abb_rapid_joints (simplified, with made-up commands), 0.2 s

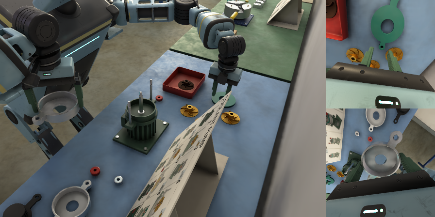R joints 141 63 -71 134 -56 109 128, 315 -260 259, 0 0 -100, -76 -65 0, 99. L joints 124 36 -98 76 96 -87 -49, 608 246 70, -2 0 -100, 100 2 -2, 40. Torso joints 369. Base. Camera 793 -614 707, -34 68 -65, 88 47 3
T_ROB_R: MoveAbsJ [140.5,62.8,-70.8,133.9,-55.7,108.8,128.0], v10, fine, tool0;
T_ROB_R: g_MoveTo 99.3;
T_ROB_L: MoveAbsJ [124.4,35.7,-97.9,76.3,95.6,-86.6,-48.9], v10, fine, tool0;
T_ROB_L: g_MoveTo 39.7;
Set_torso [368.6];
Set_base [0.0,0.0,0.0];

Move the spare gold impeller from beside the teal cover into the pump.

T_ROB_R: MoveAbsJ [140.7,62.7,-70.7,133.7,-55.5,109.0,128.1], v10, fine, tool0;
T_ROB_R: g_MoveTo 89.5;
T_ROB_L: MoveAbsJ [123.2,26.1,-97.7,60.0,96.1,-86.6,-55.7], v400, fine, tool0;
Set_torso [367.5];
Set_base [0.0,-0.1,0.0];
